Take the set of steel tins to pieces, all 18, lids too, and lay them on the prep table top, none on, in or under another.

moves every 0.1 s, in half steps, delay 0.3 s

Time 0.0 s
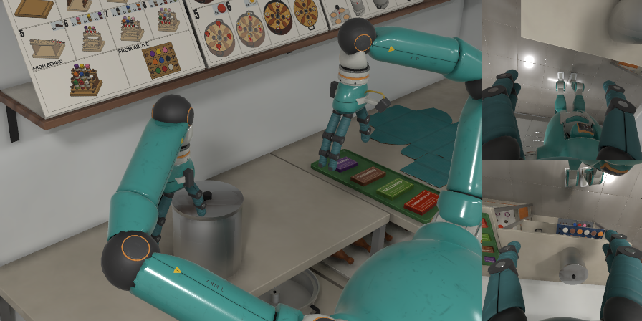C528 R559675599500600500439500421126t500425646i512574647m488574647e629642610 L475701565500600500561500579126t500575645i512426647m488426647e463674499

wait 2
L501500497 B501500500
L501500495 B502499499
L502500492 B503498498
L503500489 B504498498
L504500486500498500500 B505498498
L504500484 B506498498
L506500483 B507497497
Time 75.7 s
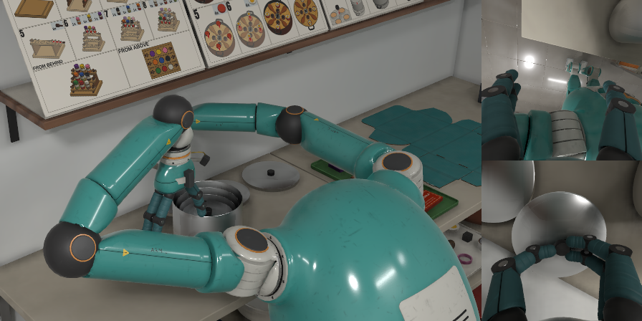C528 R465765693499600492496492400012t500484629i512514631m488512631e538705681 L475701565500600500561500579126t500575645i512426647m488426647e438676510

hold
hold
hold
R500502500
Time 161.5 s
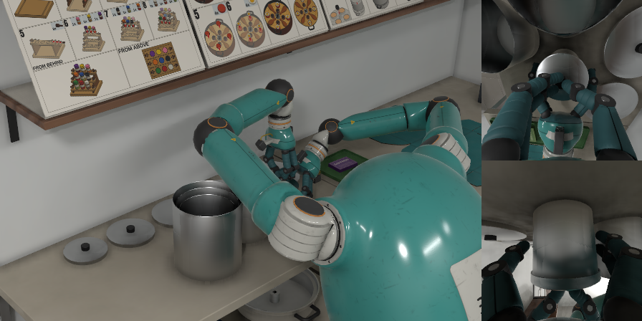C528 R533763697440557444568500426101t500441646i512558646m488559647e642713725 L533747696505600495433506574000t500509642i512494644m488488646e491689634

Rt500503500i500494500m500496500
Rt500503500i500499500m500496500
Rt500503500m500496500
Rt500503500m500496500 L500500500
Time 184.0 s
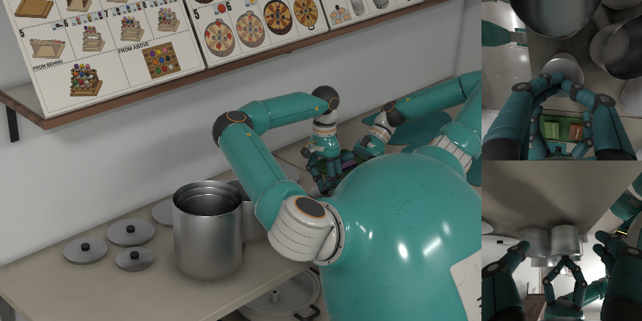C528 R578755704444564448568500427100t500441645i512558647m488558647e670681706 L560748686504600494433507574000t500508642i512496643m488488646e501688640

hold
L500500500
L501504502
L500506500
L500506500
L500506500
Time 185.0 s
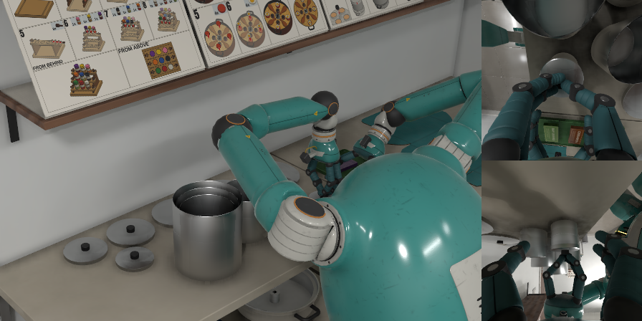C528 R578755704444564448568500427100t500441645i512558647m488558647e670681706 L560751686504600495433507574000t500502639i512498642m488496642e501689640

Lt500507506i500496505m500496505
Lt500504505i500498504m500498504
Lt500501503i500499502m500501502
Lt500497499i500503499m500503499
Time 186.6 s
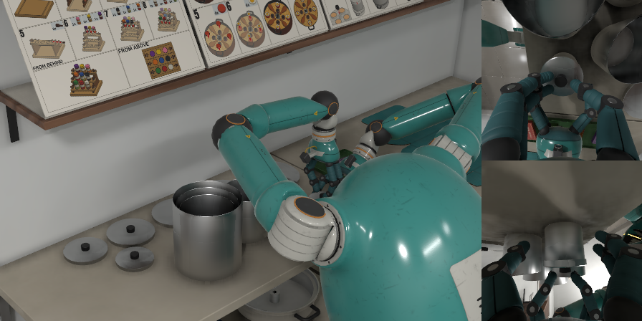C528 R565765691444564447568500427100t500441645i512558647m488558647e665696715 L560751686504600495433507574025t500522645i512480646m488480646e501689640

hold
R499500498
hold
hold
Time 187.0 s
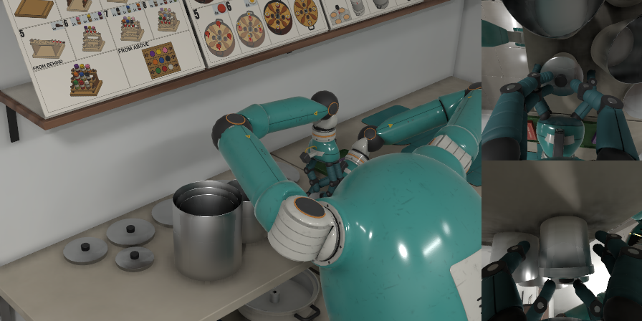C528 R561766688444564448568500427100t500441645i512558647m488558647e663699716 L560750686504600495433507574025t500522645i512479646m488480646e501689640

Rt500504500i500498500
Rt500508500i500495500m500496499
hold
Rt500503500i500495500m500496500
Ri500495500m500495500
Ri500495500m500494500
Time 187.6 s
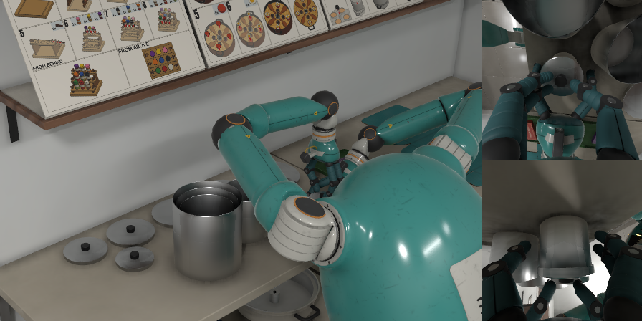C528 R561766688444564448568500427093t500446645i512556647m488556647e663699716 L560750686504600495433507574025t500521645i512479646m488480646e501689640

Rt500501500i500495500
Rt500503500i500495500m500495500
Rt500504500i500495500m500494500
Ri500495500
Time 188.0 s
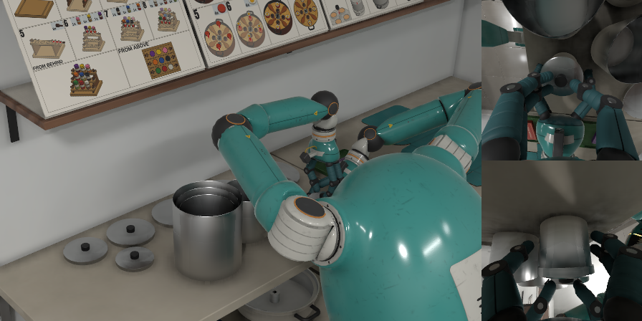C528 R561766688444564448568500427086t500447645i512550647m488550646e663699716 L560750686504600495433507574025t500521645i512479646m488480646e501689640

Rt500503500i500499500m500495500
Rt500503500i500501500m500500501
Rt500504500m500501500
Rt500504500
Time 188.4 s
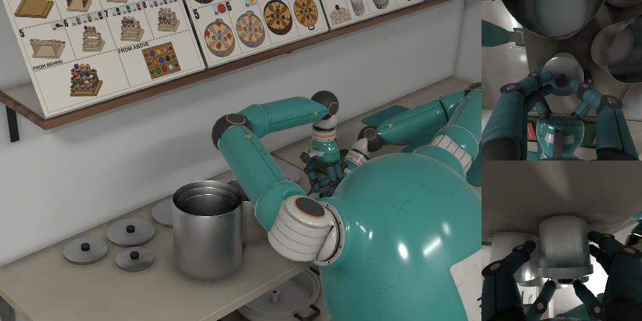C528 R561766688444564448568500427078t500451645i512546647m488545646e663699716 L560750686504600495433507574025t500521645i512479646m488480646e501689640

Rt500504500
Rt500504500
Rt500505500
Rt500505500
Rt500501500i500499500m500499500
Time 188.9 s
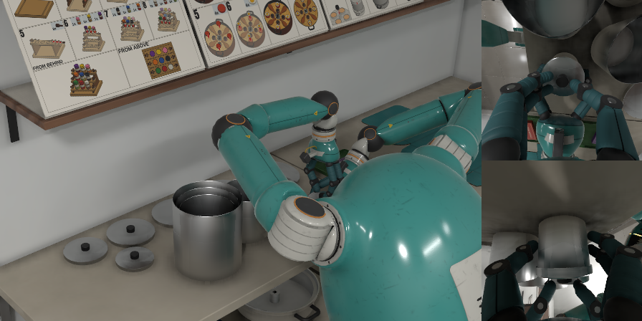C528 R561766688444564448568500427073t500457645i512547647m488546646e663699716 L560750686504600495433507574025t500521645i512479646m488480646e501689640

Rt500509499i500492500m500492500
Rt500517497i500485499m500485499
Rt500523495i500482498m500481498
hold
Rt500524495i500481498m500480498
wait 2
L498500501
L498502501
L498506501
L500510500
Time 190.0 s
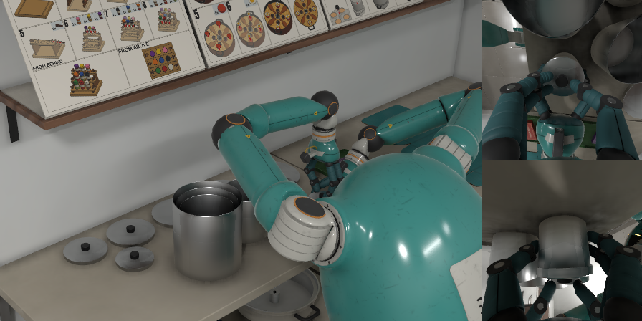C528 R561766688444564448568500427067t500460645i512544646m488544646e663699716 L560750686504600495433507574025t500521645i512479646m488480646e501689640

hold
hold
hold
hold
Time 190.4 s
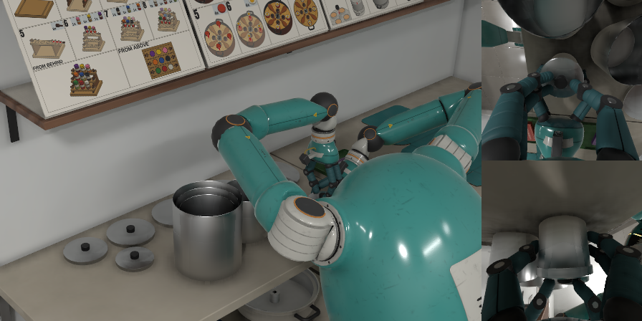C528 R561766688444564448568500427067t500460645i512544646m488544646e663699716 L560752686504600495433507574025t500521645i512479646m488480646e501690640

hold
hold
L501502502
hold
hold
L500502500
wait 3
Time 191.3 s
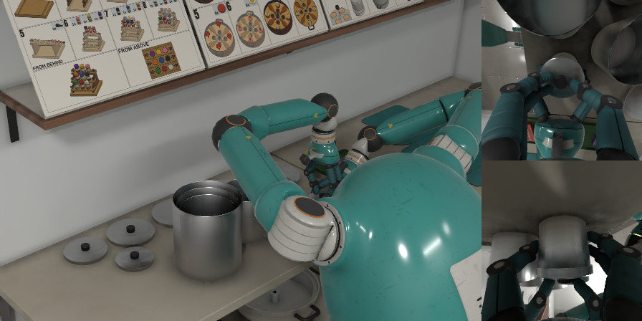C528 R561766688444564448568500427067t500460645i512544646m488544646e663699716 L560752687504600495433507574025t500521645i512479646m488480646e501690640

Lt500485498i500509501m500509501
hold
Lt500485498i500510500m500510500
Lt500483496i500507499m500510498
Lt500481493i500511497m500514496
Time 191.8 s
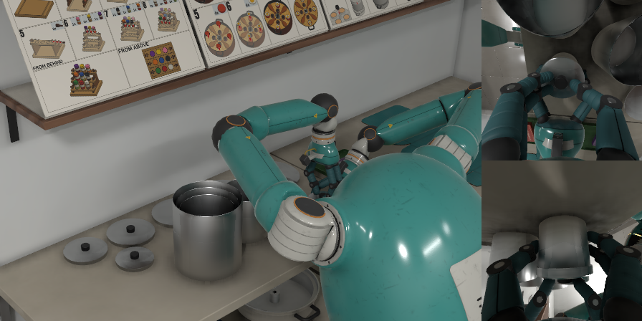C528 R561766688444564448568500427067t500460645i512544646m488544646e663699716 L560752687504600495433507574016t500516645i512482647m488482647e501690640

Li500514496
Li500516495m500515496
Li500517493
Li500517493
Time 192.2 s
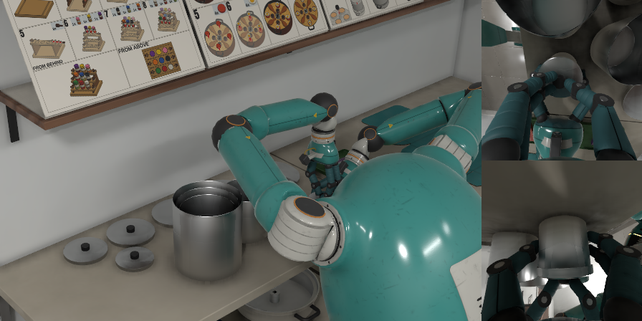C528 R561766688444564448568500427067t500460645i512544646m488544647e663699716 L560752687504600495433507574010t500512647i512486648m488484649e501690640

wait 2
L502502499
L502500499
L502498499
L502496499
L502494499
L502494499
L502494499i500499499
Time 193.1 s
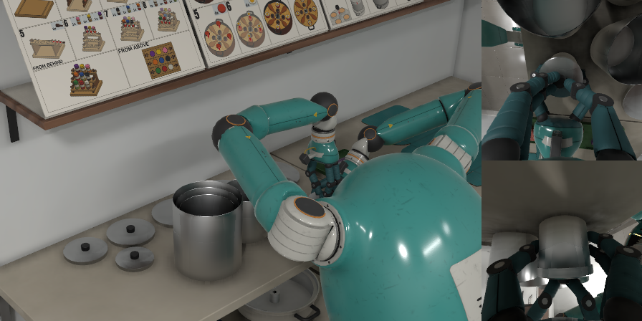C528 R561766688444564448568500427067t500460645i512544646m488544647e663699716 L560751687504600495433507574006t500511646i512490647m488485649e501689640

L502490499i500498499
L502488499i500497498
L502488499
L498490501i500500501
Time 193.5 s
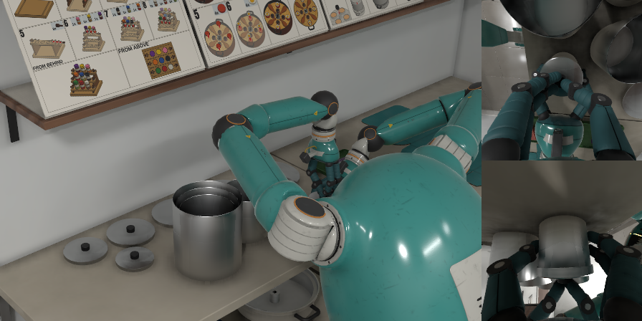C528 R561766688444564448568500427067t500460645i512544646m488544647e663699716 L560751687504600495433507574001t500507645i512491647m488488649e501689640

L498492501
R500500500 L500502500i500502501
L502506499
hold
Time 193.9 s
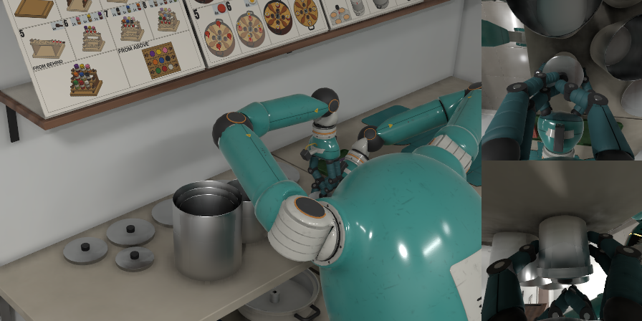C528 R561766688444564448568500427067t500460645i512544646m488544647e663699716 L560748687504600495433507574000t500498641i512488646m488493647e501688640

hold
hold
L500494500t500516505i500498500m500494500
L500488500t500524505i500489500m500486500
L498486501t500529504i500481500m500478500
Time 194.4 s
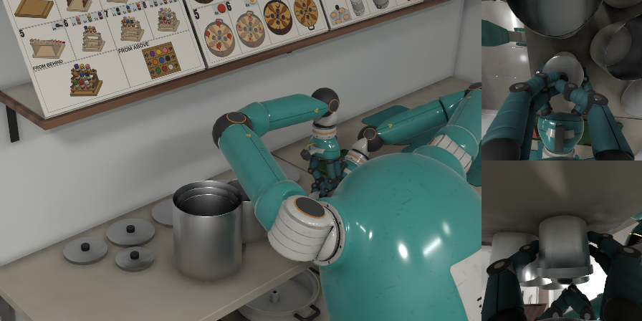C528 R561766688444564448568500427067t500460645i512544646m488544647e663699716 L560749686504600495433507574000t500498641i512489647m488493647e501688640

L498488501t500530501i500475500m500473500
L500492500t500529500i500472500m500471500
Lt500530500i500471500m500470500
Lt500530499i500471499m500470499
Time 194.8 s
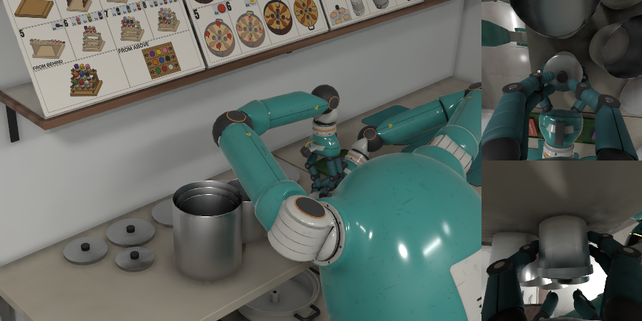C528 R561766688444564448568500427067t500460645i512544646m488544647e663699716 L560746686505600495433507574035t500527646i512474647m488475647e502687640

Lt500529499i500471499m500473499
Lt500520500i500479499m500479499
Li500487499m500486499
Lt500506500
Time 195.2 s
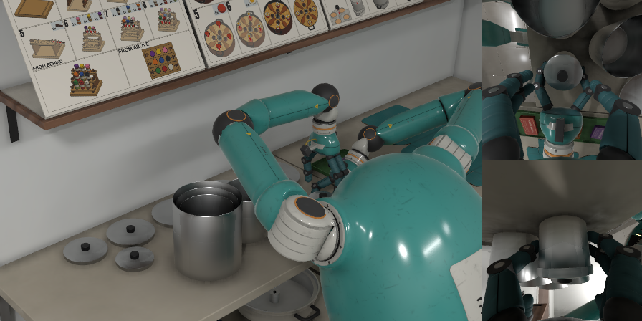C528 R561766688444564448568500427067t500460645i512544646m488544647e663699716 L560746686505600495433507574106t500562646i512439647m488440647e502686640

Lt500503499i500498500m500498500
Lt500501499
hold
hold
